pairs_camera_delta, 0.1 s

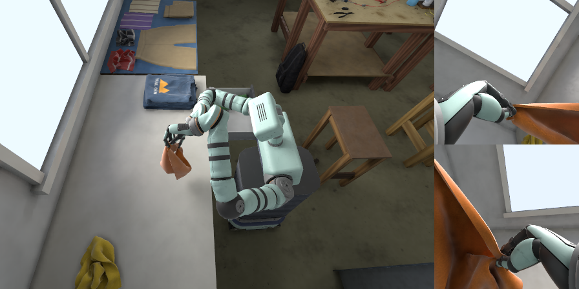R -192 5 1023, -14 99 4, -99 -14 -10, 2, tips 11 27 105, 18 40 105, 2 43 106. L -171 -6 792, -46 65 61, 88 27 38, 0, tips 10 -38 103, 17 -34 102, 2 -41 107. Base. Camera 1932, 6 -53 -85

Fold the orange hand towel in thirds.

R: position x=+1 y=+13 z=-12 rotation rx=-5.4 ry=+0.1 rz=-1.7 grip=-2 thumb thumb_x=+6 thumb_y=+39 thumb_z=-21 index index_x=-3 index_y=-22 index_z=-13 middle middle_x=+3 middle_y=-15 middle_z=-9 | L: position x=+0 y=-9 z=-11 rotation rx=-1.0 ry=-0.8 rz=+0.4 grip=+1 thumb thumb_x=+7 thumb_y=-32 thumb_z=-20 index index_x=-4 index_y=+18 index_z=-12 middle middle_x=+3 middle_y=+15 middle_z=-9
